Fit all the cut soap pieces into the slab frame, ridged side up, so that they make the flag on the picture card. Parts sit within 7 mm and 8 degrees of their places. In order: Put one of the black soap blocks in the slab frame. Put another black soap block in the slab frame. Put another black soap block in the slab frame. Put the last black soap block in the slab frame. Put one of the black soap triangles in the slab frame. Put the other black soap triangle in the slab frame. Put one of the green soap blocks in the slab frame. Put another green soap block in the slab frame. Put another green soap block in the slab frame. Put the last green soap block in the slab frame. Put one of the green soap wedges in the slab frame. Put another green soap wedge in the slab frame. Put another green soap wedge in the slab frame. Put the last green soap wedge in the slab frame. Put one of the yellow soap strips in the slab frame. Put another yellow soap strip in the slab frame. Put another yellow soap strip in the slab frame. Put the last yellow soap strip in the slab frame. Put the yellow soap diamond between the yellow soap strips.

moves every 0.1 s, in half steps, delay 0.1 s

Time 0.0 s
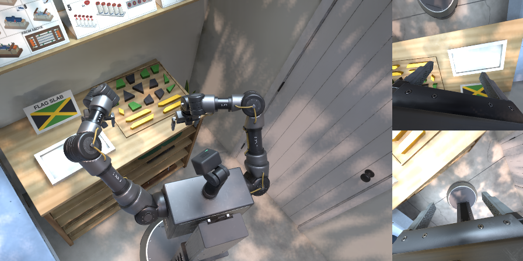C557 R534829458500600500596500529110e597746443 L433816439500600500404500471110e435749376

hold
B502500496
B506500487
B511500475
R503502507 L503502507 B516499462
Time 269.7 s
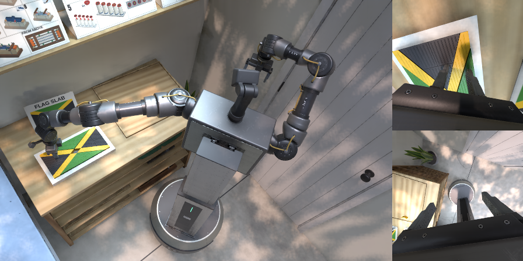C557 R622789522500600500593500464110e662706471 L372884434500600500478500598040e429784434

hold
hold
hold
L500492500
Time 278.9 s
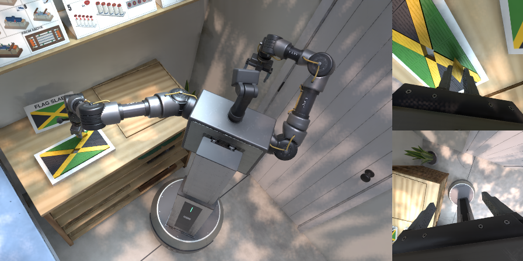C557 R622789522500600500593500464110e662706471 L400874458499600500508500600025e434768421

L481514430500466500500
L487516443500472500500
L490514458498478500500
L493512467498484500500
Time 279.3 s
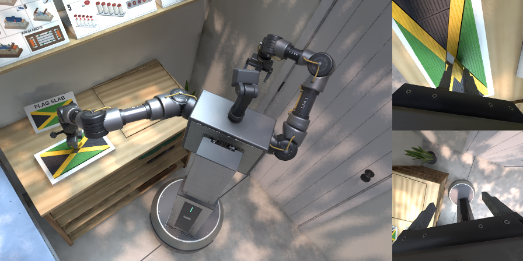C557 R622789522500600500593500464110e662706471 L396877444500600501484499599025e437771414

L497506481
hold
hold
hold
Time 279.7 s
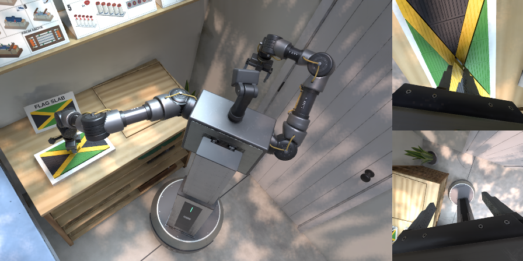C557 R622789522500600500593500464110e662706471 L395878439500600500477500597025e437772413

L500500502
hold
L498502502500498500500
L500504500
L500506500
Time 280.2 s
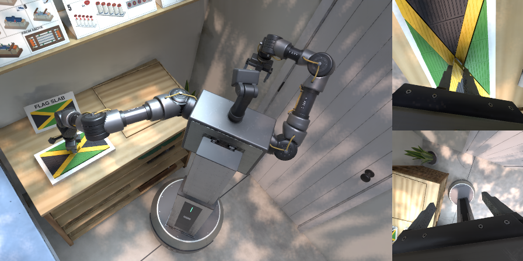C557 R622789522500600500593500464110e662706471 L395879440500600500477500597025e437772413

L500508500
L500508500
L500508500
L500510500
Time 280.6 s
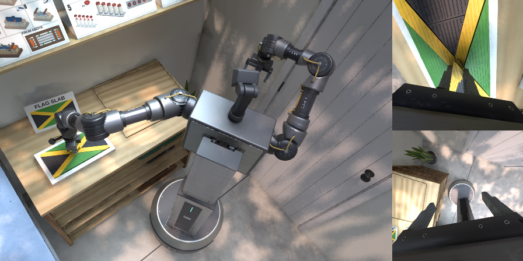C557 R622789522500600500593500464110e662706471 L395880439500600500476500597025e437774414

L500510500
L500508500
L500508500
L500506500
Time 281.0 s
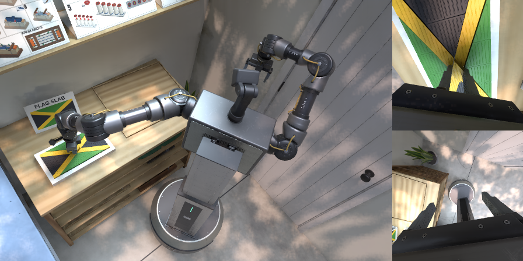C557 R622789522500600500593500464110e662706471 L395882440500600500476500597025e437775414

L502504500
hold
hold
hold
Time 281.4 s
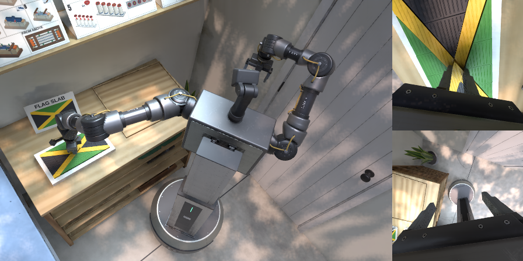C557 R622789522500600500593500464110e662706471 L395883440500600500476500597025e437776414

L500500500500500500514
L500500500500500500508
hold
hold
L500494500
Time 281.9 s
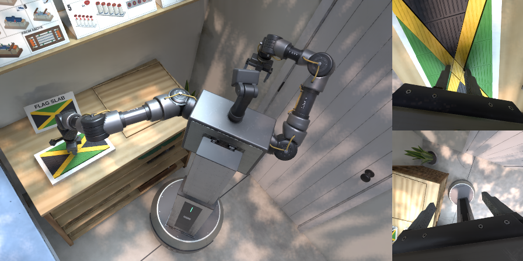C557 R622789522500600500593500464110e662706471 L395883440500600500476500597033e437776414

L500486500
L500476498
L500466498
L502444498
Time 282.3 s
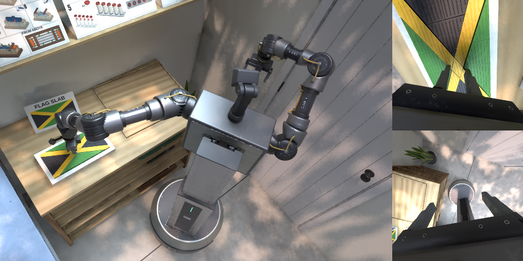C557 R622789522500600500593500464110e662706471 L395880440500600500476500597033e437774414

L502416500e515442484
L505408507500502500505
L511422520
L518450537500506500512
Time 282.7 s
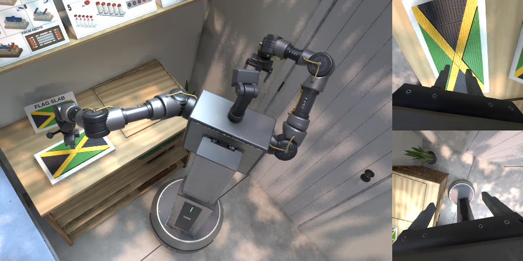C557 R622789522500600500593500464110e662706471 L395864440499600500477500597038e439763412

L528476555500508500500
L537492573500510498531
L549498587502512498500
L559500588500514500540
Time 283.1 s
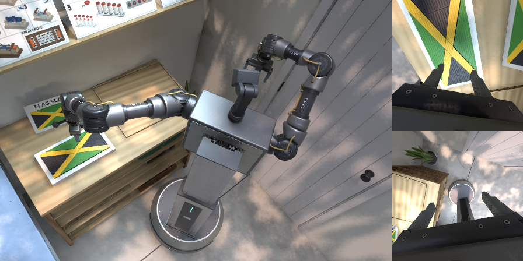C557 R622789522500600500593500464110e662706471 L402859452500600500483500598070e439758414

L569500590500514500529e483504530
L574498585500514500519
L578500581500514498500
L583502574500514498500
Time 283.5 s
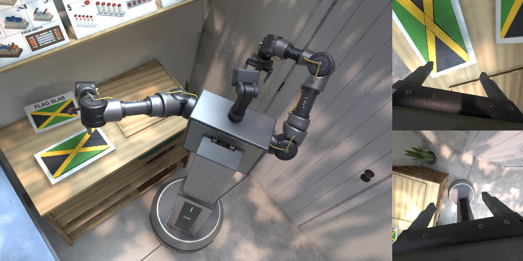C557 R623789522500600500593500464110e662706471 L416859470499600500492500600110e436758421

L590500571500514498500e481510544
L593500563500514500500
L598498558502514500500
L596500548502514500500
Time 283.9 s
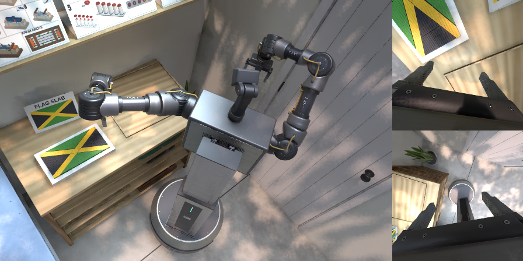C557 R622789522500600500593500464110e662706471 L437859485499600500503500600110e431760433

L585500536500512498500
L567502525500508498500
L550502516500506498500e490512535
L533502509500504500500
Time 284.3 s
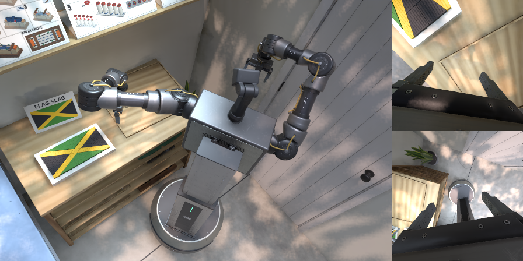C557 R623789522500600500593500464110e662706471 L450860491500600500509500600110e429760441

hold
hold
hold
hold
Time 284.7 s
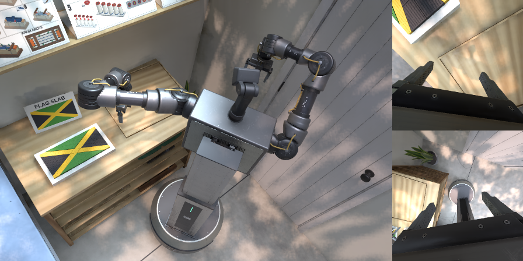C557 R622789522500600500593500464110e662706472 L453860492500600500511500599110e428762444

hold
hold
hold
hold
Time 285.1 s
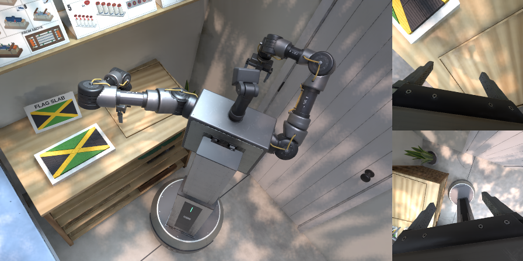C557 R622789522500600500593500464110e662706471 L453860492500600500511500599110e428762444

hold
hold
hold
hold
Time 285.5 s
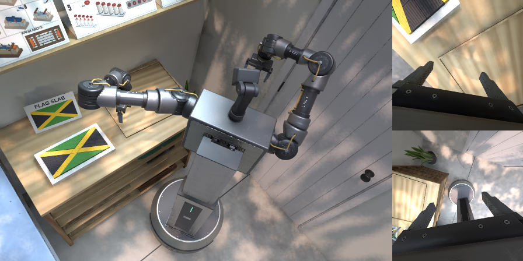C557 R622789522500600500593500464110e662706471 L453860492500600500511500599110e428762444

done
